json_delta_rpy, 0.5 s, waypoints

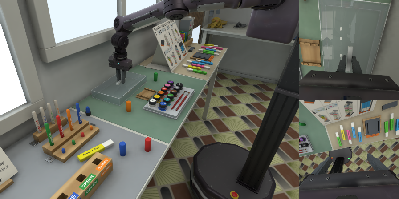R 405 -179 358, 0 0 -100, 11 -99 0, 110. L 600 415 53, 0 0 -100, 97 25 0, 17. Base. Camera -118 1073 529, 53 -67 -52, -77 -64 4

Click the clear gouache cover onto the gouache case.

{"right": {"position": {"x": 0.5, "y": 0.4, "z": -0.2}, "rotation": {"roll": 0.2, "pitch": 0.3, "yaw": -0.4}}, "left": {"position": {"x": 0.0, "y": 0.0, "z": 25.0}, "rotation": {"roll": -0.3, "pitch": 0.4, "yaw": 0.0}, "grip": 0.06}, "base": {"forward": -0.3, "left": 0.5, "turn_left": 0.0}}
